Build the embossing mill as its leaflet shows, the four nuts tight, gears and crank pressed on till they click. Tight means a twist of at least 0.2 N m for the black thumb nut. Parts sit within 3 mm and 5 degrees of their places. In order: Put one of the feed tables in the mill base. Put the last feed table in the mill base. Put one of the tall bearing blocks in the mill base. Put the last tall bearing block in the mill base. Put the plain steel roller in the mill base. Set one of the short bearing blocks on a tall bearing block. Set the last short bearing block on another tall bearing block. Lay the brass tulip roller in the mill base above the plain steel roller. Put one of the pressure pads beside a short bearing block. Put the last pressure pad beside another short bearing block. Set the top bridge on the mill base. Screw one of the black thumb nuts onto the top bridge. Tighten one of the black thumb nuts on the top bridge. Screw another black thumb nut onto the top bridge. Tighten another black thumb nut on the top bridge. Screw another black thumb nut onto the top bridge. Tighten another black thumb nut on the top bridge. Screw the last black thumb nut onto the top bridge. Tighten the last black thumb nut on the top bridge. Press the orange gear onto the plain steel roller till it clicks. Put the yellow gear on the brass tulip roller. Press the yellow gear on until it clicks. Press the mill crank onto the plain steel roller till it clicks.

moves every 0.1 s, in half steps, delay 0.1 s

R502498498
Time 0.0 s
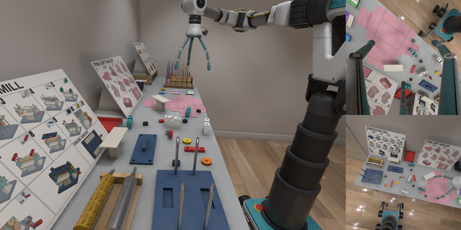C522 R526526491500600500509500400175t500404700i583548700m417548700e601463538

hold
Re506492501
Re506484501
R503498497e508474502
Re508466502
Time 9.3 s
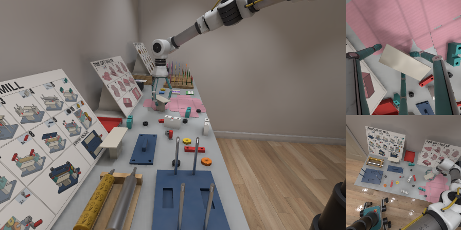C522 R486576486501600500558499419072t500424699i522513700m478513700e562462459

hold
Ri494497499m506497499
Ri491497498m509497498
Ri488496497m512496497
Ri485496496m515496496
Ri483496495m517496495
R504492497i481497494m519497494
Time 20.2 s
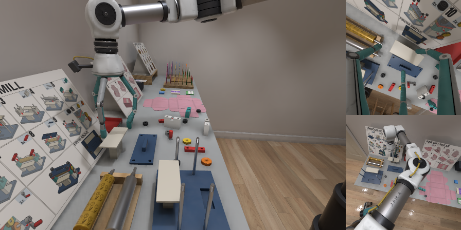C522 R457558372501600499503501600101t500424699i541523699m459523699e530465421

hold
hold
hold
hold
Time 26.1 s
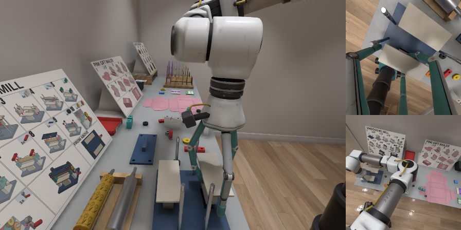C522 R527569327501600500497500600061t500424699i515507700m484508701e529475413

hold
hold
hold
R501498503496502500500
R499500506492504498500
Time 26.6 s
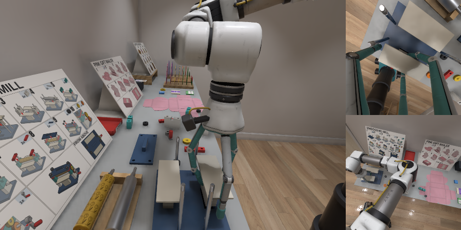C522 R527571327500600500497500600061t500424699i515507700m484508701e529476413

hold
hold
R502498501498502499500
hold
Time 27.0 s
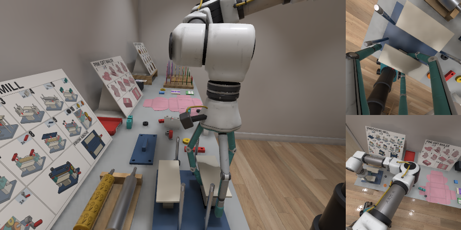C522 R526571328501600496498504600061t500424699i515507700m484508701e531476416

hold
hold
hold
R503502499
R503508499
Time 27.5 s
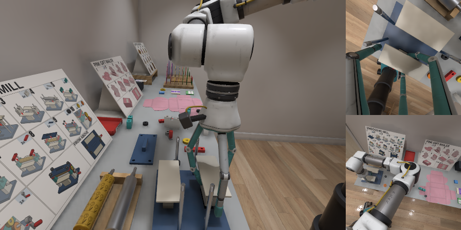C522 R526571328502600496499504600061t500424699i515507700m484508701e531476416

R503512499e500500500
R503512499
R503508499
hold
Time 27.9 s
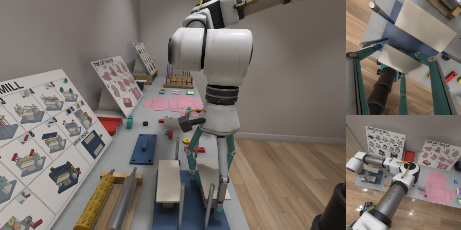C522 R526573328502600496499504600061t500424699i515507700m484508701e531476416

hold
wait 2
R503502499
R503508499
hold
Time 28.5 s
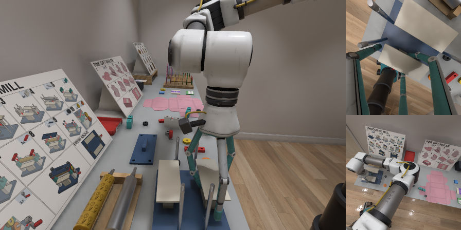C522 R526574328502600496499504600061t500424699i515507700m484508701e531476416

hold
hold
hold
Ri512507500m488507500
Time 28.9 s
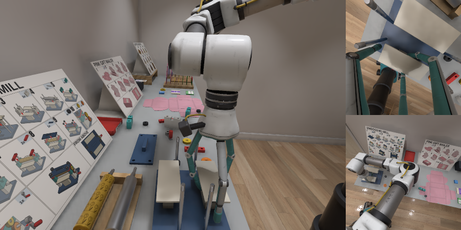C522 R526575328502600496499504600061t500424699i515507700m484508701e531477416

Ri517510501m482510501
Ri518510501m481510501
R503498499i518510500m482510500
Ri513508499m489507499
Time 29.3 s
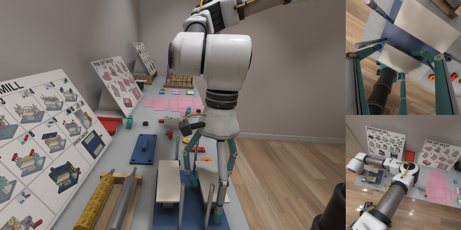C522 R526575328502600496499504600088t500424699i532517701m466518701e531477416

Ri507505499m494504499
Ri501502499m499501499
Rm501500499
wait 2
R503474499
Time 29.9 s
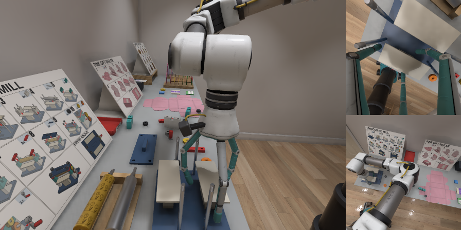C522 R526575328502600496499504600100t500424699i541524699m459523700e531477416

R503448499
R501430498
R503430499
R503448499
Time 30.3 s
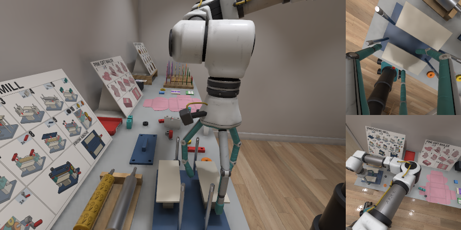C522 R526568328501600496499504600100t500424699i541524699m459523700e530475417

hold
hold
hold
hold
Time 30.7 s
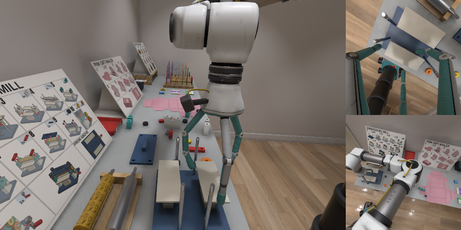C522 R526563328502600496499504600100t500424699i541524699m459523700e530472417

hold
R504470497t500506500i495497500m505498500
R502442501t500511500i490494500m510495500
R499408515500502500500t500512500i490494500m511494500
R494394536500504500500t500512500i496497500m504497500
